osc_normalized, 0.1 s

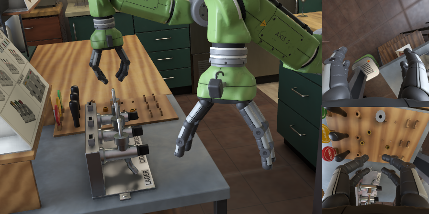R 582 -226 145, -1 1 -100, -99 -15 1, 30, tips 19 -23 147, 18 23 147, -18 23 147, -18 -23 146. L 422 360 168, 11 16 -98, 84 -54 0, 126, tips 18 74 147, 18 -74 147, -18 -74 147, -18 74 147. Base. Camera 607 924 501, -13 -92 -38, -98 17 -7

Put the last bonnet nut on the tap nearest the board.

[-0.003, -0.139, -0.050, 0.004, -0.004, -0.091, 0.53, 0.000, 0.000, 0.000, 0.000, 0.000, 0.000, 0.000, 0.000, 0.000, 0.000, 0.000, 0.000, 0.000, 0.000, 0.000, 0.000, 0.000, 0.000, -1.00, 0.000, 0.000, 0.000, 0.000, 0.000, 0.000, 0.000, 0.000, 0.000, 0.000, 0.000, 0.000, 0.000, 0.000, 0.000]
